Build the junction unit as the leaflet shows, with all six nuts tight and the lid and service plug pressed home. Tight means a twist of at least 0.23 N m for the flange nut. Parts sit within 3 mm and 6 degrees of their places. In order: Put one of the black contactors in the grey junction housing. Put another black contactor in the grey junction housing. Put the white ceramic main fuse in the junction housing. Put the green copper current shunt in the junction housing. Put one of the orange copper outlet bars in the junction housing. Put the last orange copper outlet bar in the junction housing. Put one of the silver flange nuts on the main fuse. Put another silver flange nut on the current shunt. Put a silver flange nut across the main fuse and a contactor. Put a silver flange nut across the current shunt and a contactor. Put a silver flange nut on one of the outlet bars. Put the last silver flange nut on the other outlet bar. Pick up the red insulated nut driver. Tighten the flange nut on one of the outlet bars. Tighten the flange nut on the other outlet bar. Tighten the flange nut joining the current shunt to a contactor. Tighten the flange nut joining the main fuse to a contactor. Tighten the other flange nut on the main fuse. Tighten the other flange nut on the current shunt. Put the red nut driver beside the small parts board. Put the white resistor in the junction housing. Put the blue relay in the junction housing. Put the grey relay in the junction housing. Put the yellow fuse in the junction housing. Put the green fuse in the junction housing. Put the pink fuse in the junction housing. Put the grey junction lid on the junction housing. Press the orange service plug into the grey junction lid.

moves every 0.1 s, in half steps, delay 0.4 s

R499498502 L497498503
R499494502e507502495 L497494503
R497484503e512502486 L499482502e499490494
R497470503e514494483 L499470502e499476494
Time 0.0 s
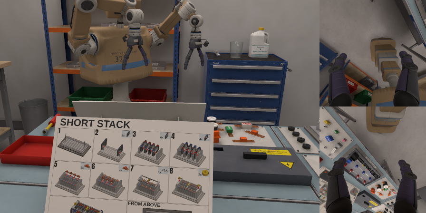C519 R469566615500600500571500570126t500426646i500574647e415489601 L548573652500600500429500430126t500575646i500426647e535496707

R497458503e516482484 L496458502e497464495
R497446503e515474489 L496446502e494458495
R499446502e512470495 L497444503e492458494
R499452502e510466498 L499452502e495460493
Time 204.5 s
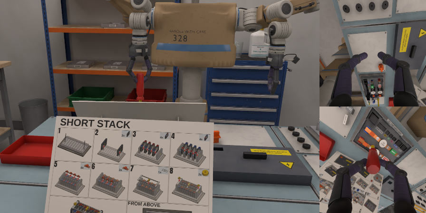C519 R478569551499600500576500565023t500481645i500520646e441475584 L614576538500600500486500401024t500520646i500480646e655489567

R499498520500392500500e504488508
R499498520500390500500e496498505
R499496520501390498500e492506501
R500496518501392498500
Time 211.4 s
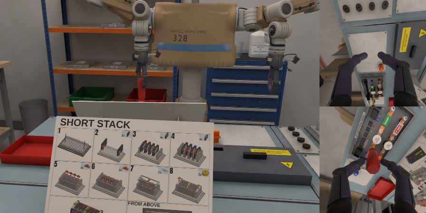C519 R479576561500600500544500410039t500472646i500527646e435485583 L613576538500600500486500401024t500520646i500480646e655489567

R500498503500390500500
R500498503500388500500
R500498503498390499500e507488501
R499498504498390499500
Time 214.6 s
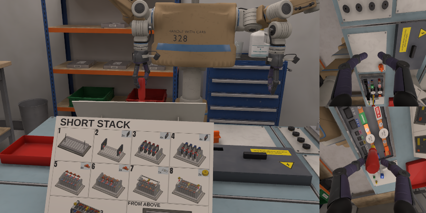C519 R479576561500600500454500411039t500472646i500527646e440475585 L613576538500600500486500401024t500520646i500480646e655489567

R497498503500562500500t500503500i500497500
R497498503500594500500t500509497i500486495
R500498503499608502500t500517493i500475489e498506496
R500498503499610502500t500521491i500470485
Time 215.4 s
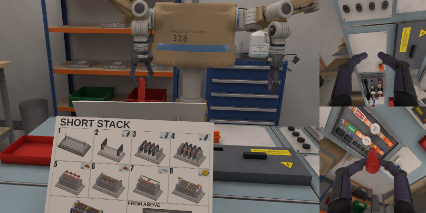C519 R479577561500600500410500457024t500479645i500520646e439477585 L613576538500600500486500401024t500520646i500480646e655489567

R499496504499612502500i500476490
R500498503500612500500i500477490
R500498503500612500500t500514495i500478491e497508497
R500498503500612500500i500479492
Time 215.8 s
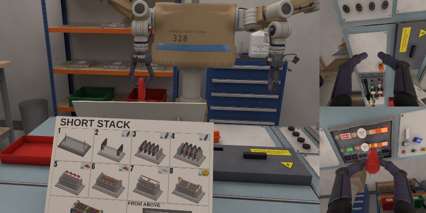C519 R479577561500600500412500548024t500480645i500520646e438479584 L613576538500600500486500401024t500520646i500480646e655489567

R500498503500612500500t500513495i500480492
R497498503500612500500
R497498503500612500500e500506497
R499498502502612501500i500481493
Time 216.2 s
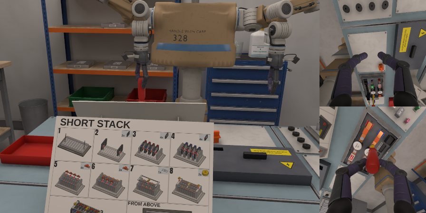C519 R479577561500600500476500597024t500479645i500520646e437481584 L613576538500600500486500401024t500520646i500480646e655489567

R500498503502614501500
R500498503500612500500
R499498504500610500500e498508499
R500498503500612500500
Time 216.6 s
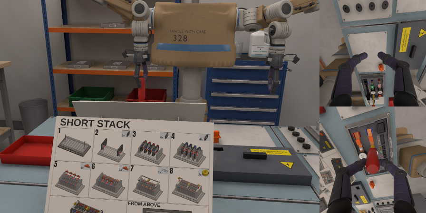C519 R479577561500600500556500583024t500479645i500520646e436483583 L613576538500600500486500401024t500520646i500480646e655489567

R500496503500610500500
R499498502500612500500
R499498502500610500500e500506497
R497498503499612502500
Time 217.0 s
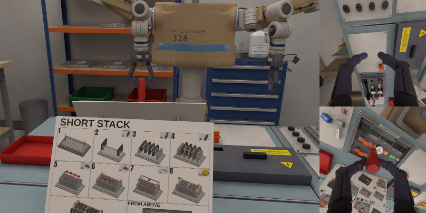C519 R479577561500600500599500514024t500479645i500520646e435485583 L613576538500600500486500401024t500520646i500480646e655489567

R499498504499614502500e506490499
R499498504500606500500
R500498503500566500500
Rt500512496
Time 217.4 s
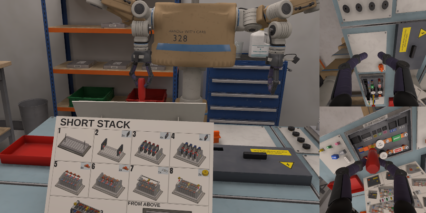C519 R479577561500600500577500436024t500479645i500520646e434487583 L613576538500600500486500401024t500520646i500480646e655489567

hold
hold
Rt500506498i500490497
R497496503t500501500i500500501
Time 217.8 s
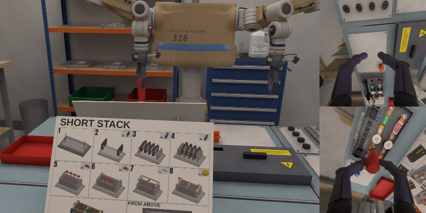C519 R479577561500600500528500404024t500479645i500520646e435486583 L614576538500600500486500401024t500520646i500480646e655489567

Rt500498500i500502500
Rt500496500i500504500
R500498503i500504499
Rt500497500
Ri500503500
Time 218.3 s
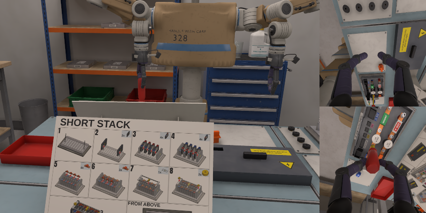C519 R479577561500600500527500404027t500478646i500522647e435486583 L613576538500600500486500401024t500520646i500480646e655489567

Rt500498500
R499498502500492500500
R499498502500478500500e502494501
R499498504500452500500i500501500
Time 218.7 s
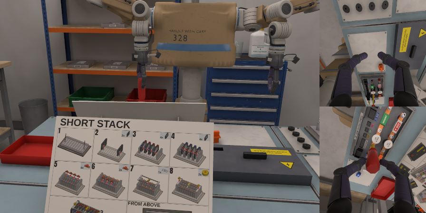C519 R479577561500600500527500404035t500474646i500525646e435486583 L613576538500600500486500401024t500520646i500480646e655489567

R499498504500416500500
R499498502500394500500e506492499
R499498502501390498500
R500498503501388498500
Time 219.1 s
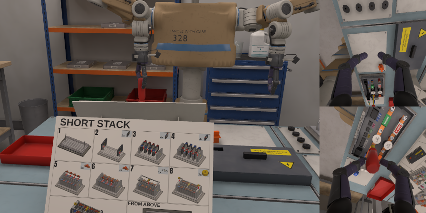C519 R479577561500600500544500410037t500473646i500526646e435485583 L613576538500600500486500401024t500520646i500480646e655489567

R499498504500390500500e504490501
R499498504498388499500
R500498503498390499500
R499496502500388500500e507490501
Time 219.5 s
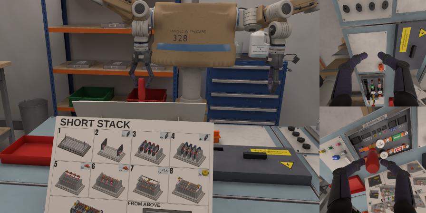C519 R479577561500600501595500470038t500473646i500527646e436483583 L614576538500600500486500401024t500520646i500480646e655489567

R499496502500386500500
R497498503500390500500
R500498503500388500500e508490499
R500498503500386500500
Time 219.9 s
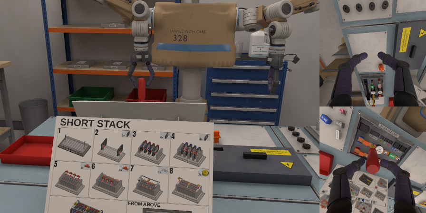C519 R479577561500600500586500551038t500473646i500527646e437481584 L613576538500600500486500401024t500520646i500480646e655489567

R497498503498388499500
R499498502498388499500e506490502
R499498502500390500500
R500496503500388500500
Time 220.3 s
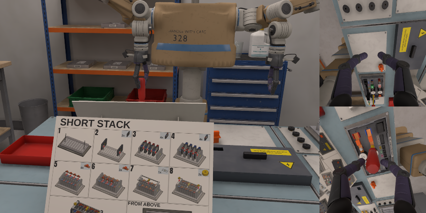C519 R479577561500600501520500598038t500473646i500527646e438479584 L613576538500600500486500401024t500520646i500480646e655489567

R499498504500390500500
R499498504498390499500e509490502
R499498502498390499500e500502500
R497498503500388500500
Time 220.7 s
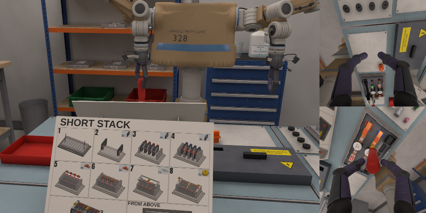C519 R479577561500600500441500581038t500473646i500527646e439477584 L614576538500600500486500401024t500520646i500480646e655489567

R497498503500388500500
R500496503500388500500
R500498503500386500500
R497498503500388500500
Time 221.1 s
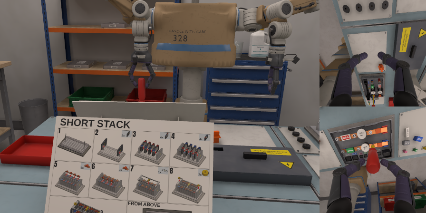C519 R479577561500600500401500511038t500473646i500527646e439477585 L614576538500600500486500401024t500520646i500480646e655489567

R497498503501390498500
R500498503501412498500
R499498502498456499500
hold
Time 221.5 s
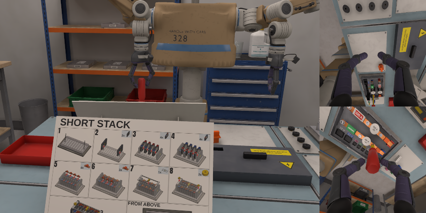C519 R479577561500600500425500434038t500473646i500527646e440475585 L614576538500600500486500401024t500520646i500480646e655489567

R497496503500500500500
hold
R500498503
Rt500504500i500496500
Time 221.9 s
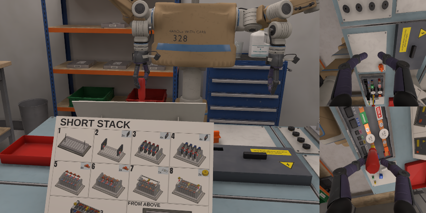C519 R479577561500600500457500410038t500473646i500527646e440475585 L614576538500600500486500401024t500520646i500480646e655489567

hold
R499498504500506500500t500504500i500496500
R499498504500518500500t500504500i500496500
R500498503500544500500t500507498i500490497e503500497
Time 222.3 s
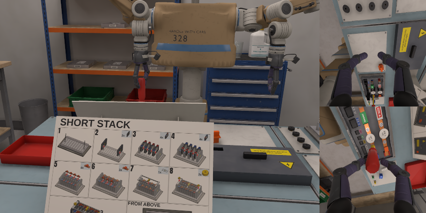C519 R479577561500600500457500410037t500473646i500527646e440475585 L614576538500600500486500401024t500520646i500480646e655489567

R499498502500580500500t500502500i500497500
R499498502500602500500t500509497i500485495
R500498503500612500500t500518493i500473488
R499498504499612502500t500523489i500466483e498508496
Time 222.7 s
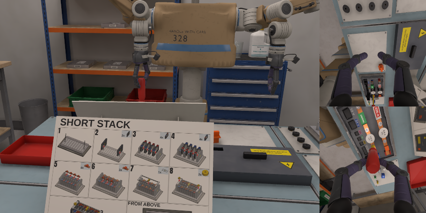C519 R479577561500600500442500418027t500478646i500522646e440475585 L613576538500600500486500401024t500520646i500480646e655489567

R497498503499614502500t500521491i500471486
R500496503500612500500t500520492i500472487
R500496503500612500500t500518493i500473488e498508496
R500498503500614500500
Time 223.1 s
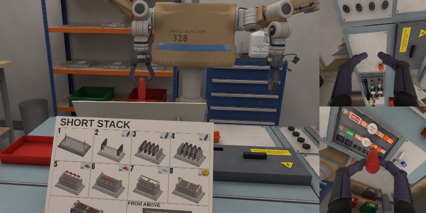C519 R479577561500600500401500484024t500480645i500520646e439477584 L613576538500600500486500401024t500520646i500480646e655489567

R499498502500614500500i500474489
R497496503500612500500t500517493e498508499
R499496504500610500500
R500498503500612500500t500517494i500475490
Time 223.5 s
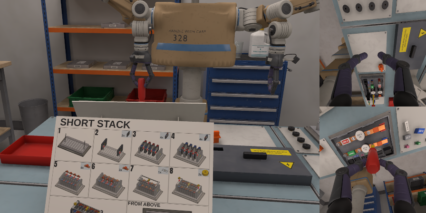C519 R479577561500600500423500563024t500480645i500520646e438479584 L613576538500600500486500401024t500520646i500480646e655488567

R500498503502612501500
R500498503502614501500i500476490e501506496
R500498503500612500500t500516494
R500498503500612500500t500515495i500477491
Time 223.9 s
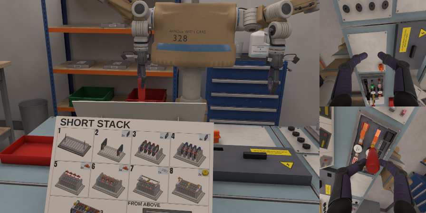C519 R479577561500600500484500599024t500480645i500520646e437480584 L613576538500600500486500401024t500520646i500480646e655489567

R499498504500614500500t500514495i500478492
R497498503500612500500i500479492e500506497
R499498502500612500500t500513495i500480492
R500498503500612500500i500481493
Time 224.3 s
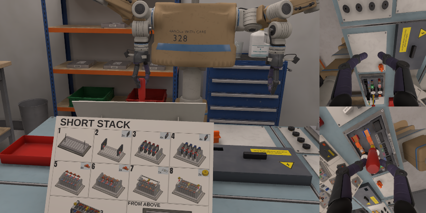C519 R479577561500600500572500570024t500480645i500520646e436483583 L614576538500600500486500401024t500520646i500480646e655489567

R500498503500612500500t500512496
R500498503500612500500i500482493e500508497
R497498503500614500500
R499498504500612500500
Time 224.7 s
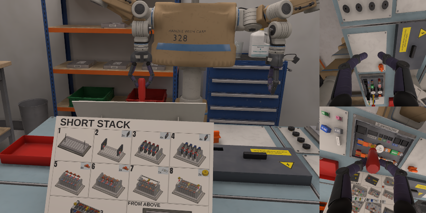C519 R479577561500600500600500494024t500480645i500520646e435485583 L613576538500600500486500401024t500520646i500480646e655489567

R500498503500612500500i500483494
R500498503500586500500t500511496e500504497
R499498502500544500500
hold
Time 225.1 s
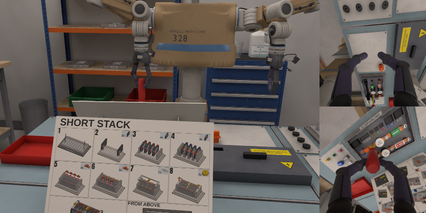C519 R479577561500600500561500421024t500480646i500520646e434487582 L613576538500600500486500401024t500520646i500480646e655489567

hold
Rt500509497i500487496
Rt500503499i500496499
Rt500499500i500501500
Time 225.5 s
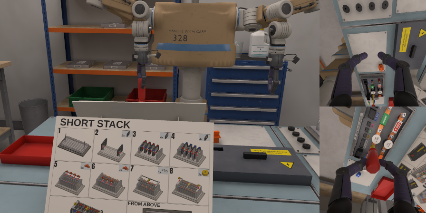C519 R479577561500600500526500403024t500480646i500520646e434487582 L613576538500600500486500401024t500520646i500480646e655489567

Rt500497500i500503500
Rt500495500i500504500
hold
Ri500503500
Rt500498500
R499496504500498500500
R499498504500484500500i500501500
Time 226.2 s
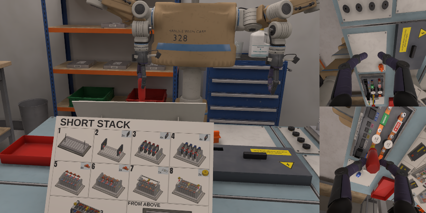C519 R479577561500600500526500404032t500475646i500524646e434487582 L613576538500600500486500401024t500520646i500480646e655489567

R500498503500466500500
R500498503500434500500
R499498502498404499500
R499498502498390499500e503490503
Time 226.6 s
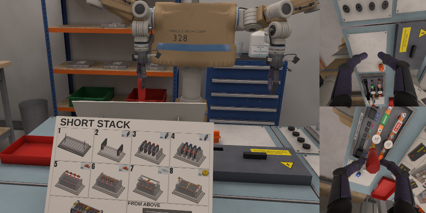C519 R479577561500600500531500405037t500473646i500526646e434487582 L613576538500600500486500401024t500520646i500480646e655489567

R497498503500388500500
R499498504500388500500
R500498503500386500500
R499498502500386500500e507490501
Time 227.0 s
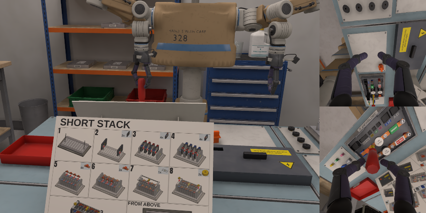C519 R479577561500600500582500442037t500473646i500527646e435486583 L613576538500600500486500401024t500520646i500480646e655489567

R497498503500390500500
R500496503500390500500
R500496503500390500500
R500498503500388500500e507486501
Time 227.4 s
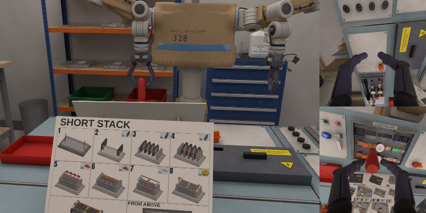C519 R479577561500600500597500522037t500473646i500527646e435484583 L613576538500600500486500401024t500520646i500480646e655489567

R499498502500388500500
R497498503500388500500
R499498504498388499500
R499498504498386499500
